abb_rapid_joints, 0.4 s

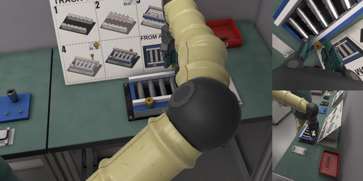R joints 128 16 56 87 128 74 52, 781 27 930, 0 0 -100, -4 100 0, 36. Torso joints 430. Camera 219 -543 1700, 38 55 -74, 77 -63 -7
MoveAbsJ [127.5,16.2,56.1,87.3,128.5,74.0,52.3], vmax, fine, tool0;
g_MoveTo 36.4;
Set_torso [429.5];

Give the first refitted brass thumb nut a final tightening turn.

MoveAbsJ [125.1,17.6,59.8,87.2,125.2,76.4,32.5], vmax, fine, tool0;
